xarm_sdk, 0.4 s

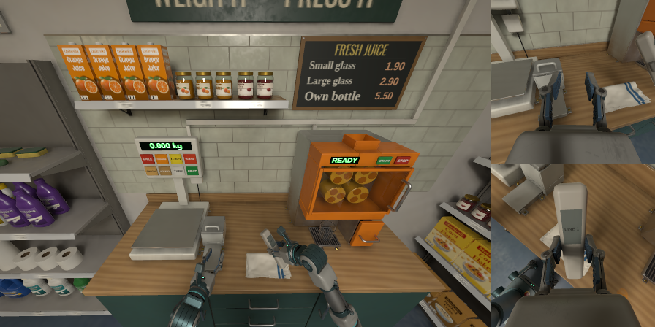R 541 -127 193, 62 43 -66, 65 -75 12, 39. L 495 121 212, 97 -24 -10, -24 -97 -6, 44. Base. Head 0 28. Camera 87 -1 862, 88 0 -48, 0 -100 0
right.set_servo_cartesian([540.7, -127.1, 192.6, 169.5, -48.0, 48.9])
right.set_gripper_position(348)
left.set_servo_cartesian([495.1, 121.4, 211.9, -150.6, -83.3, -43.4])
left.set_gripper_position(386)
base.move(0.0, 0.0, 0.0)
head.move(0.0, 28.5)

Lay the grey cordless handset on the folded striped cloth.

right.set_servo_cartesian([552.6, -127.8, 177.3, 174.6, -34.5, 55.1])
right.set_gripper_position(261)
left.set_servo_cartesian([495.1, 121.5, 211.8, -151.0, -83.3, -43.1])
base.move(0.0, 0.2, 0.0)
